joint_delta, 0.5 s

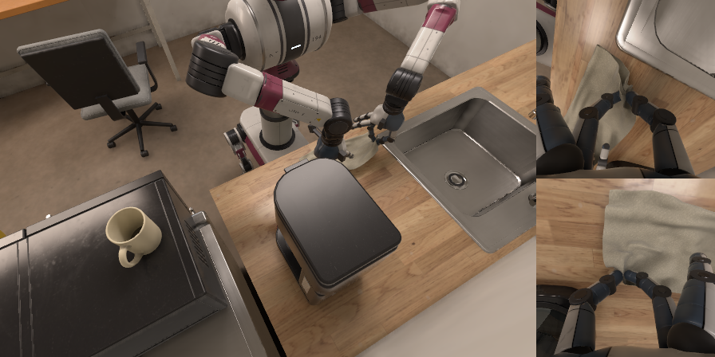R joints 125 19 52 97 -62 -62 -37, 530 -85 975, 1 1 -100, -17 99 1, 0, tips 0 -12 144, 23 91 138, 0 5 146, -23 95 136. L joints 125 27 53 102 114 64 82, 521 132 976, -1 -1 -100, 93 37 -1, 0, tips 0 8 146, 23 -100 131, 0 -9 149, -23 -100 131. Torso joints 211. Camera 886 -437 1723, -47 20 -86, 46 88 -5

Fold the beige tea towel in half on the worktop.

R500500501499503496498500t500516492i500492504m500477487r500491506 L500500501499503503499501t500481490i500512509m500531483r500512509
